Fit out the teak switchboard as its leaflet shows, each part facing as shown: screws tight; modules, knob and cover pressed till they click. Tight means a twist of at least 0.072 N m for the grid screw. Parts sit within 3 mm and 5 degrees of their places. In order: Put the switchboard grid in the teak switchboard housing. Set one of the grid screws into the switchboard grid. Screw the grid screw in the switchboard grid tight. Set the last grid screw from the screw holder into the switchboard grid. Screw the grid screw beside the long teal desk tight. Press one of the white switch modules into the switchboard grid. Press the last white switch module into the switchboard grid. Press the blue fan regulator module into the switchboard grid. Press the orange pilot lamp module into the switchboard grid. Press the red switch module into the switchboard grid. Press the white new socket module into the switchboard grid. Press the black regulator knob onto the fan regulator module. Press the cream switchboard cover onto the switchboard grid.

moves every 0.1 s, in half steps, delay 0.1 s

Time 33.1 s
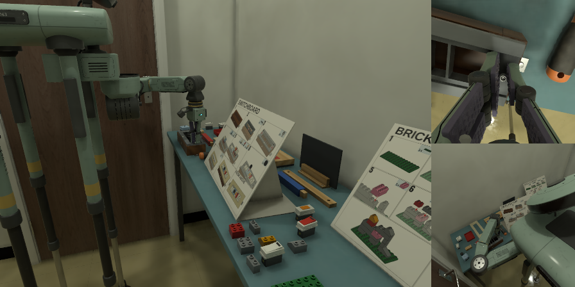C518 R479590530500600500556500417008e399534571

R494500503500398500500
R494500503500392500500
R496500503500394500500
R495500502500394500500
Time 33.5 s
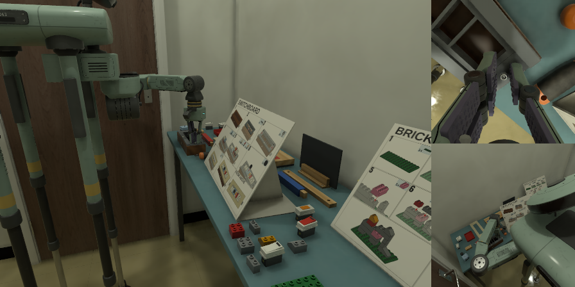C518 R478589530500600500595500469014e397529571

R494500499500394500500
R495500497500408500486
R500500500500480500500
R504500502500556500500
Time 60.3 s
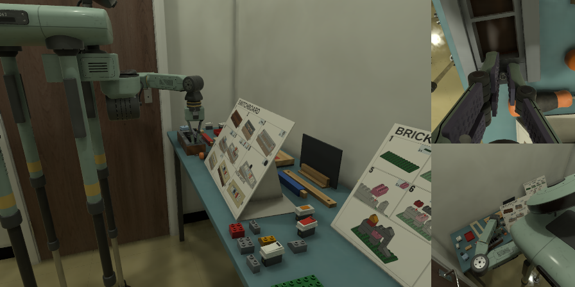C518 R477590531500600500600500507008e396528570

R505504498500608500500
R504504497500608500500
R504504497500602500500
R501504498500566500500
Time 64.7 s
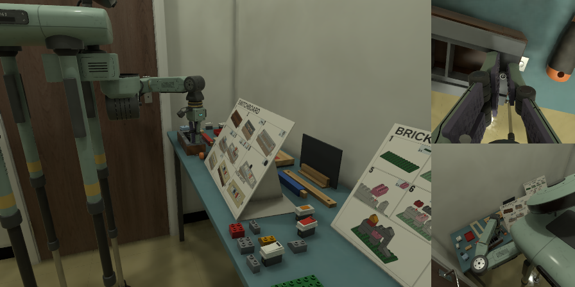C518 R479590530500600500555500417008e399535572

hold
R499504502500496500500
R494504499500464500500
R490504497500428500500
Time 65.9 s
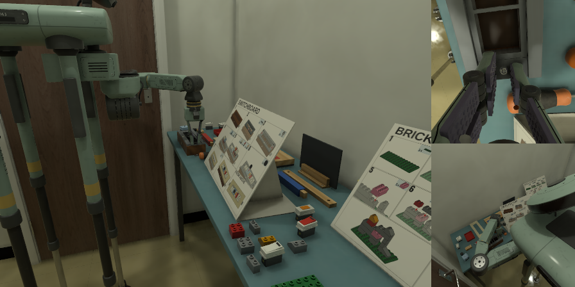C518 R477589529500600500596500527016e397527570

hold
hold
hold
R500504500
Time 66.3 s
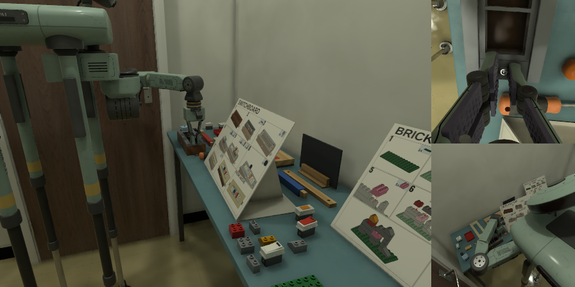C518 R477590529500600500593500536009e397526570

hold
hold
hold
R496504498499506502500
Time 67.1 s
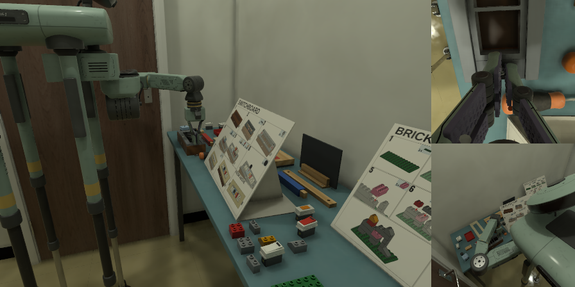C518 R478590529501600500598499521003e397528570

R496504500502560501500
R496504500499558502500
R496504500499538502500
R495504502
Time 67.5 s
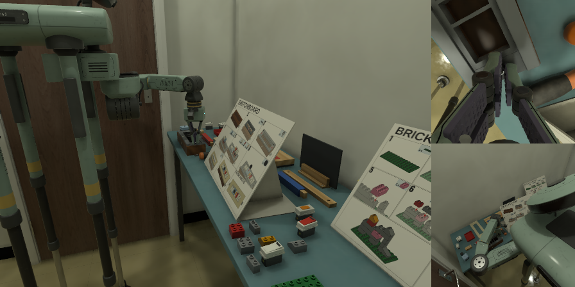C518 R478590529501600500598499481002e397530571

hold
hold
R492502502501500503514
R492500502503500504510
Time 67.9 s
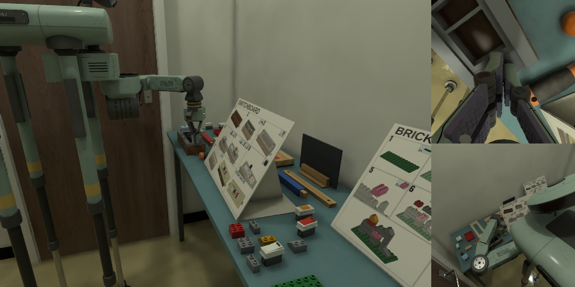C518 R478590529502600499597498475000e397531571

R493494501
R495488502501502503500
R495480502
R499480502
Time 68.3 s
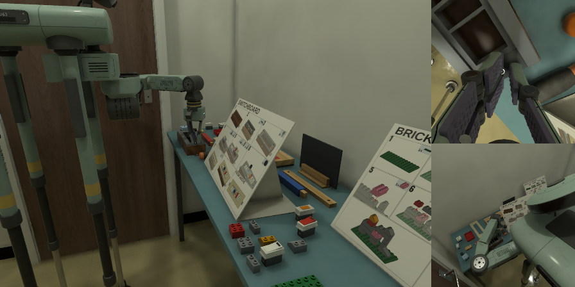C518 R477589529500600500597500475014e397530571

R502488501
hold
R500500500
hold
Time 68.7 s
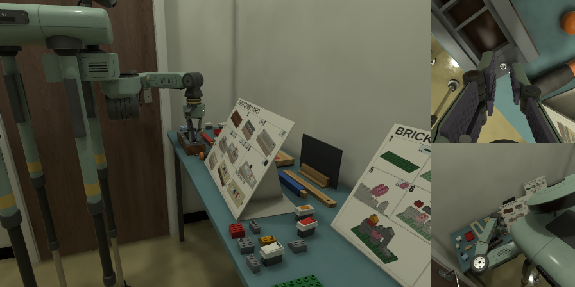C518 R477586529500600500597500474016e397529571

R500498500
R499482502
R500466509500498500506
R500470538500492500500
R501480575500484500500
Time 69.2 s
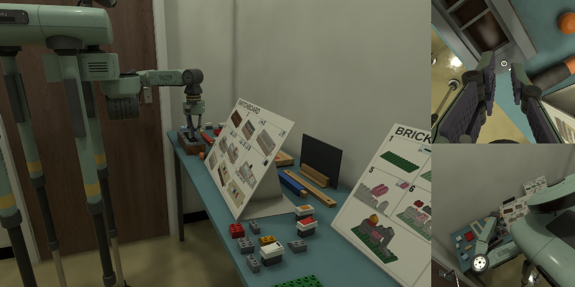C518 R477582530500600500597500475020e397527570

R501492605499478502500
R501498614499476502500
R501500621500474500500
R501500625503472499500
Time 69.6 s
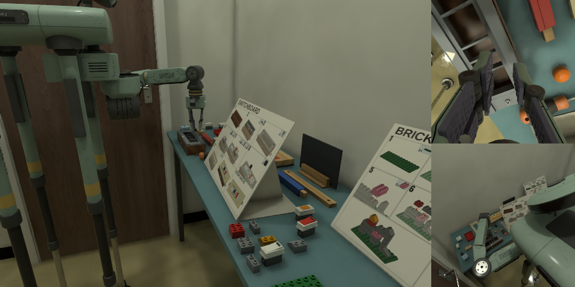C518 R478580552500600499600500491022e390528568

R500502623503474499500
R501502621503474499500
R501500621502474501500
R501500621502474501500
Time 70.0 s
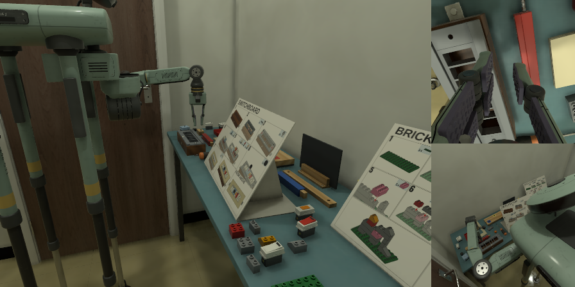C518 R478580578500600499599500510022e389529568

R501502616503474499500
R501506605503476499500
R503518579503484499500
R502534551503490499500
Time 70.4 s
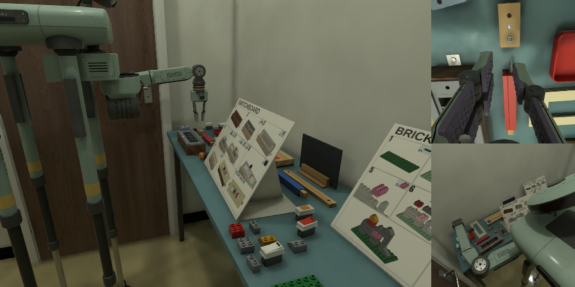C518 R478581601500600499596500528022e394529570

R503540524503494499500
R502534510
R502520501
R500508500
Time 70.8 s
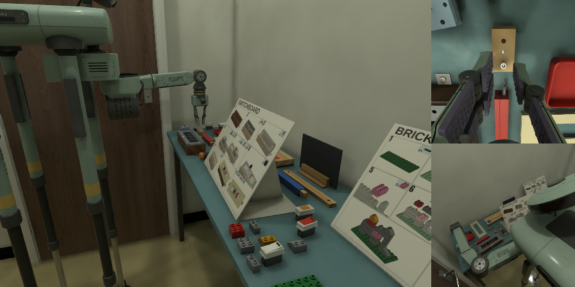C518 R479588605500600500595500531022e396533571

hold
hold
R500510500
R500520500
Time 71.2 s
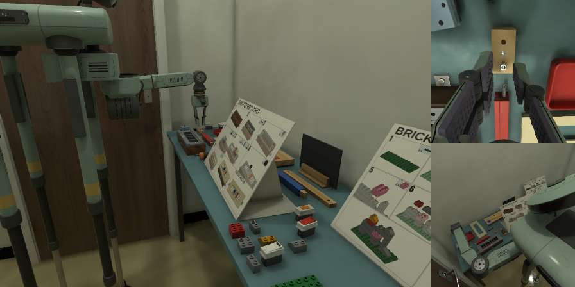C518 R479588605500600500595500531022e395533571

R500524500
R502520501
R502518501
R500516500
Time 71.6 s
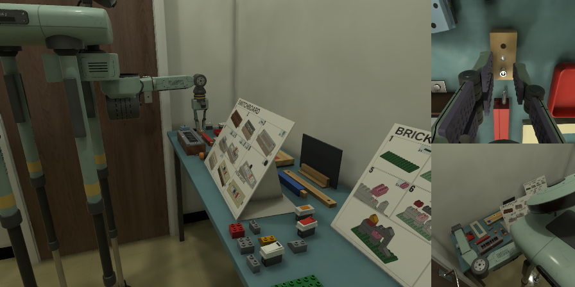C518 R479593606500600500595500531022e395535571

hold
hold
R500500500
R500500500500500500478
hold
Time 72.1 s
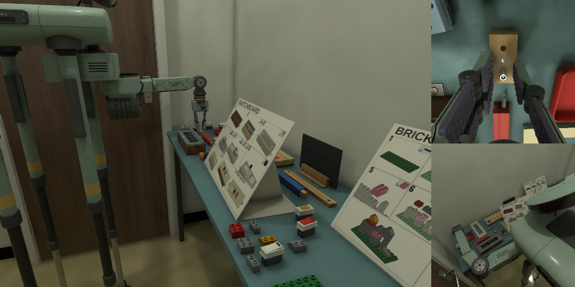C518 R479595606500600500595500531022e395536571

hold
hold
hold
hold
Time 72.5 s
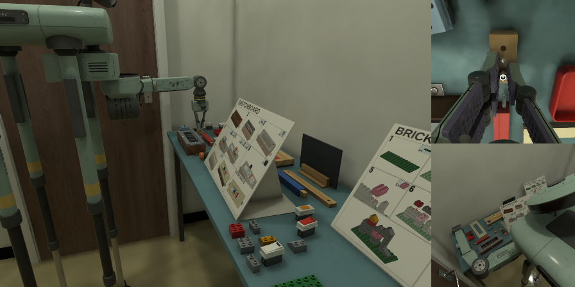C518 R479595606500600500595500531009e395536571

hold
hold
R500482500
R499464497
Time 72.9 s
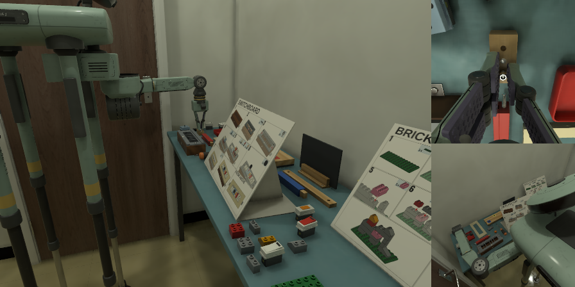C518 R479595606500600500595500531008e395536571

R486448484500496500500
R471450464499494502500
R451466438500490500500
R439488420500486500500e425500471
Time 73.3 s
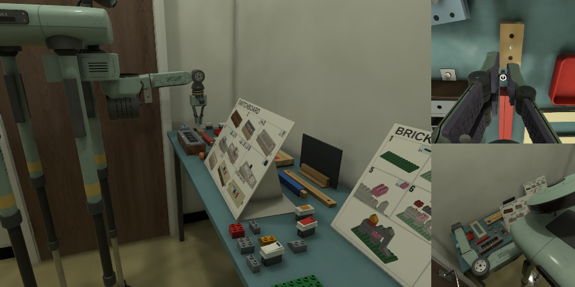C518 R476585602500600500594500533008e392531569

R437500419497486501500
R444502427497488501500
R460502447497492501500
R477502467497496501500
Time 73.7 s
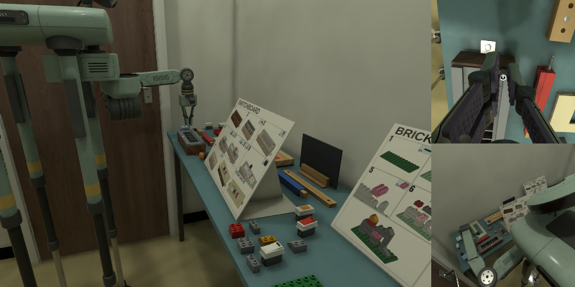C518 R463584586500600501591499542008e376531563

R490504485497498501500
hold
hold
R500500500
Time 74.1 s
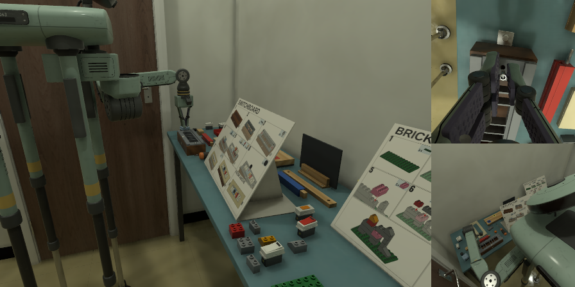C518 R460584582500600500590500544008e372531561

R501502498
R501508498
R501516498
R500518500
R500516500
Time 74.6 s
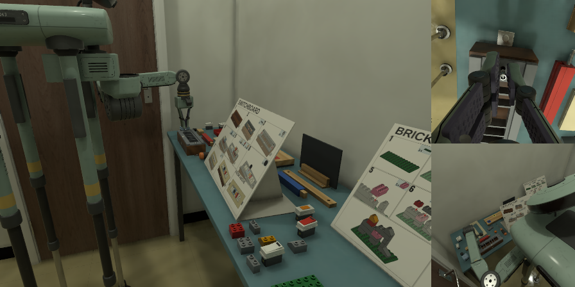C518 R460586582500600500590500544008e372532561

R500514500
R500510500500506500500
R502506501500540500500
R504502500500576500500
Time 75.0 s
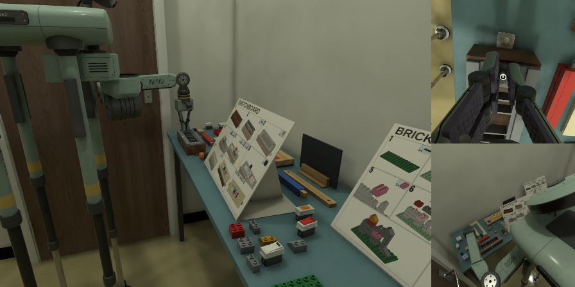C518 R460589582500600500591500542008e372534561

R504502500500596500500
R505502498500600500500
R505502498500598500500
R506502497500600500500
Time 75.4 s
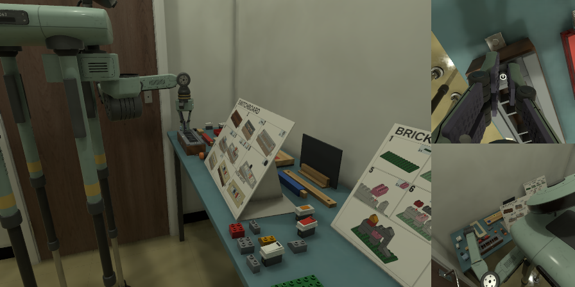C518 R461589582500600500598500482008e373536562

R505502496500602500500
R505502496500594500500
R502502496500560500500
hold
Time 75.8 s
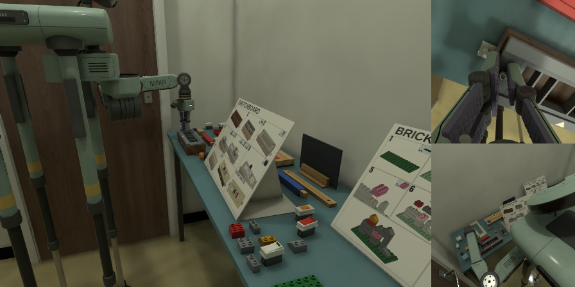C518 R462589581500600500563500422008e374537562

hold
hold
R499502502500456500514
R498502504500414500505
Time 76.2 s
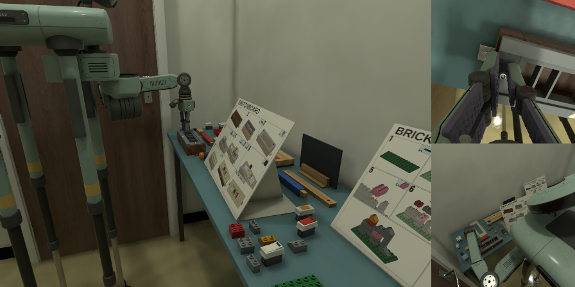C518 R462589581500600500554500416008e374537562

R495502504500394500500
R495502504500392500500
R495502502500392500500e495498497
R495504502500392500500
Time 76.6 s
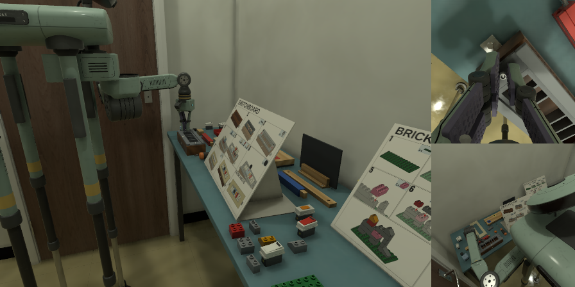C518 R461589582500600500595501468008e374535562

R496504500500392500500
R496500500501406498487
R498500499501480498500
R502500501500556500500
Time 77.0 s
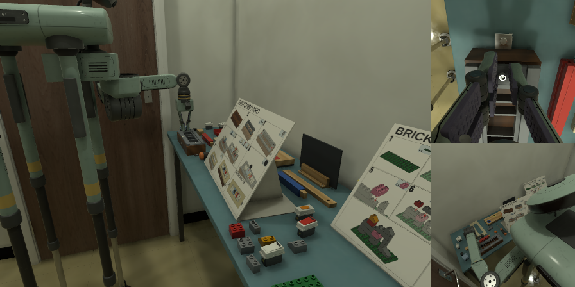C518 R460590582500600500592500540010e372534561

R506500501499598502500
R506500501500604500500
R505500498500608500500
R505500498500606500500
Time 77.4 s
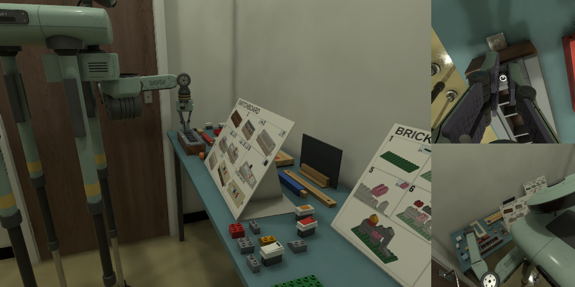C518 R461590582500600500599500487008e373536562

R506500497500606500500
R504498497500592500514
R501498498500522500506
R497500501500444500500
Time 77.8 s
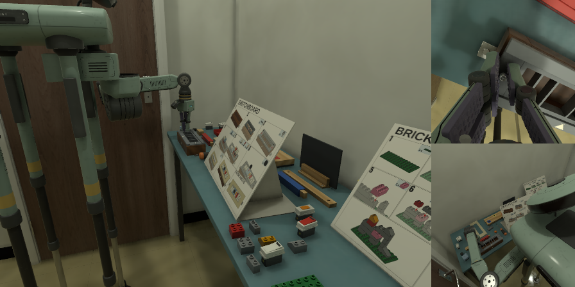C518 R462589581500600500565500424010e374537563

R495500504500402500500e496498498
R494500503500394500500
R495500502500392500500
R494500499500394500500
